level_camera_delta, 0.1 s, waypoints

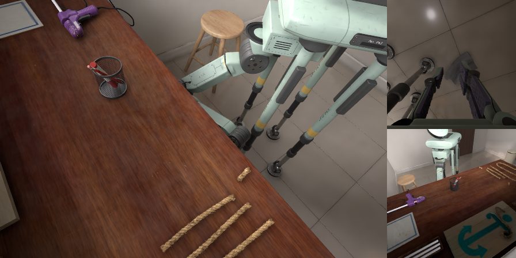R 261 1013 465, 0 100 0, -97 0 -23, 35. Camera 1312, 8 84 54, 100 -10 0

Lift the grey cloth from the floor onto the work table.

R500522500
